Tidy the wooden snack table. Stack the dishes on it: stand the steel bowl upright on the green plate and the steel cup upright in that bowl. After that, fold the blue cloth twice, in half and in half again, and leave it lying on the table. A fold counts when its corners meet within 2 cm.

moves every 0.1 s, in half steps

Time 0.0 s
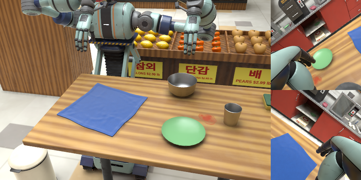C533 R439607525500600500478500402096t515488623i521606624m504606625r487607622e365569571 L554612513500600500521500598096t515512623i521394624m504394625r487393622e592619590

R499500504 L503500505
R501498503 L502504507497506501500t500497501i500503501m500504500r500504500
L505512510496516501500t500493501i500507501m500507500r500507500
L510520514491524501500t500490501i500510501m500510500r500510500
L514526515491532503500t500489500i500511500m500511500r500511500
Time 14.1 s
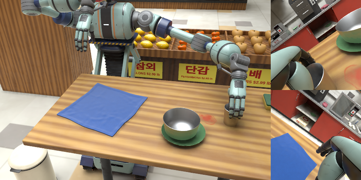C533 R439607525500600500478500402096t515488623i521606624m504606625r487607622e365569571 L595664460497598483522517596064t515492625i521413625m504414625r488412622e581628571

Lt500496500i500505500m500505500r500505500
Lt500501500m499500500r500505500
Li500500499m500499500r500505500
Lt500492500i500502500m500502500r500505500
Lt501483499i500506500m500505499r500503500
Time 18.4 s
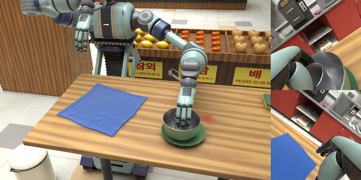C533 R439607525500600500478500402096t515488623i521606624m504606625r487607622e365569571 L540663446496599484522517596062t515492624i521416625m504414625r487420621e569635557

Lt500501500i500499500m500499500r500498500
L501492504t500503500i500497500m500497500r500497500
L503472505t500507500i500493500m500494500r500491500
L503448505t500509500i500491500m500491500r500486500
L501428504
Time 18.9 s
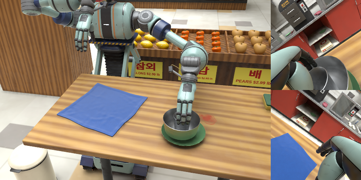C533 R439607525500600500478500402096t515488623i521606624m504606625r487607622e365569571 L540656446496599484522517596077t515500624i521407625m503407626r487409622e569633556

L501422504i500496500
L501446504t500501500
hold
Lm501500500
L501500503500500500500
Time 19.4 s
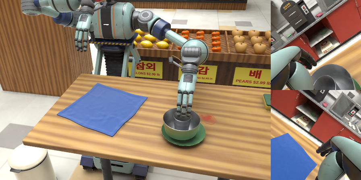C533 R439607525500600500478500402096t515488623i521606624m504606625r487607622e365569571 L540648446496599484522517596082t514502624i521405625m504405625r487405621e568629554

R498502499t500502501i500499501m500498500r500498500 L497498503t501498500i500502500m500501500r501502500
R481516486500504500500t500505501i500495501m500495500r500495500 L472494504503504499500t501494500i500505500m500505500r501506500
R464534468500508500500t500508501i500492501m500492500r500492500 L442492503504508499500t500491500i500508500m500508500r500509500
R446550452500512500500t500510501i500490501m500490500r500490500 L416492501505510497500t500489500i500510500m500511500r500511500
R436558442500512500500t500510500i500490500m500489500r500489500 L403492501505512497500t500489500i500511500m500511500r500511500
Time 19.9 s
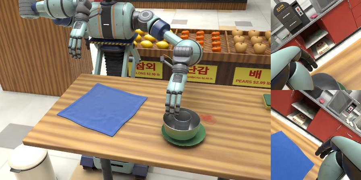C533 R432613519500600500473500404086t515496624i521597626m504598625r488598622e361573571 L529647446496599487527514595066t515493624i521413625m504412626r487414621e563630550

R433562439500514500500t500511500i500490500m500489500r500489500 L397490501507512498500t500488500i500511500m500511500r500511500
R435562440500514500500t500511500i500490500m500489500r500489500 L394488503507512498500t500489500i500511500m500511500r500511500
R437564440498514499500t500511500i500489500m500489500r500489500 L394494503508514496500t500490500i500511500m500511500r500511500
R438568443497516501500t500511500i500489500m500489500r500489500 L394500503508516496500t500491500i500505500m500505500r500505500
R439572445499514502500t500511500i500489500m500489500r500489500 L395510501508514496500t500498500i500505500m500505500r500504500
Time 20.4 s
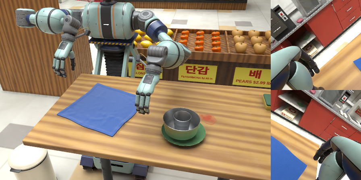C533 R414632501500600500460500409050t515514625i521579626m504579625r488579622e354584570 L499646445498600495540506592033t515476624i521429625m504428626r488430621e548629540

R443574447500510500500t500510500i500489500m500488500r500489500 L397518501507512498500t500497500i500504500m500504500r500502500e414492461
R447578450500510500500t500509500i500495500m500490500r500495500 L401528503505510497500t500499500i500502500m500501500e418496468
R449578455498510499500t500504500i500494500m500495500r500495500 L409530503504510499500t500492498i500505499m500503499
R459568464497508501500t500503500i500496500m500497500r500496500 L424532503504508499500t500498500i500501500m500501500
R468554473497506501500t500500499i500498500m500499500 L441528502503506499500t500496499i500503499m500502499
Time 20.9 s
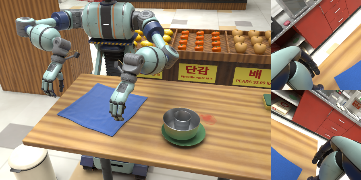C533 R401652488500600500452500412029t515524625i521568626m504568625r488569622e351596568 L476654445500600500547500588024t515472624i521434625m504432625r488432621e533629534

R483530486t500507498i500496499m500497499 L467516504t501492498i500505499m500503499
Rt500501500i500499500m500499500 L490504505500502500500t500501500i500499500m500501500
R501498504500500500500t500501500i500498500 Lt500504501m500499501
Rt500506499i500495499m500498499 Lt499506502i500496501
Rt500500501i500501500m500501500
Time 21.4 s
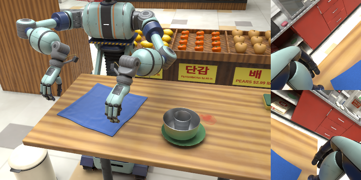C533 R400654487500600500452500412021t515529623i521564625m504566625r488568622e351598568 L473655445501600500549500587026t515473624i521433625m504433625r488432621e529630533

R501498503t500499501i500502500m500501500
R503496503 L501500503
hold
R503496505
hold
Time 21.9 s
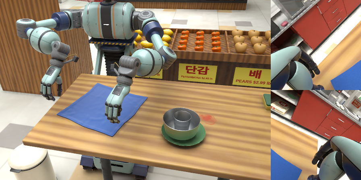C533 R400654487500600500452500412026t515526625i521567625m504567625r488568622e351598568 L473655444500600500549500587026t515474625i521433625m504432626r488432621e529630533

R501498504
hold
R507514498 L494512506
R514540488 L480538511
R524566478 L467566513
R525578472 L460578513499500502500
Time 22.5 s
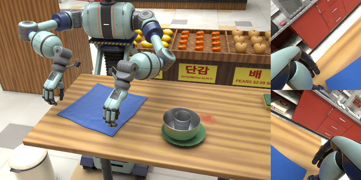C533 R402659485500600500452500412026t515526625i521567625m504568625r488568622e355602565 L471661445501600500549500587026t515474625i521433625m504432626r488432621e528634534

R521576479 L469576513
R511566493 L484558510
R506544502 L496534507
R501522504 L498512506
R500518506 L499506502
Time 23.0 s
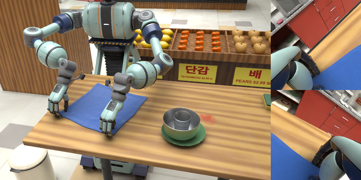C533 R406673481500600500452500412025t514527624i521567625m504568625r488568622e360609563 L465675447500600500549501587026t515473624i521433625m504432626r488432621e526640536

R499512504 L500508500
L500508500
Rt502498500
R499510504
Lt501499500
Rt502498501
Rt501501501i500497500m500497500r500496500 Lt500495500i500503500m500504500r500503500
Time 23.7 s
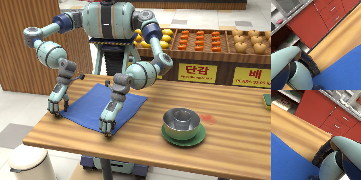C533 R406674481500600500452500412026t514527624i521567625m504568625r488568622e359609563 L465676447500600500549500587027t515474625i521433625m504432626r488432621e526640535

Rt501502501i500496500m500496500r500495500 Lt500494500i500505500m500506500r500504500
R499508504t501503500i500496500m500496500r500495500 Lr500504500
R499506502t501504500i500495500m500495500r500495500 Lt501494500i500505500m500506500r500504500
Rt501504500i500495500m500495500r500495500 Lt501494500i500505500m500506500r500504500
Ri500495500m500495500r500495500 Lt501493500i500505500m500506500r500504500
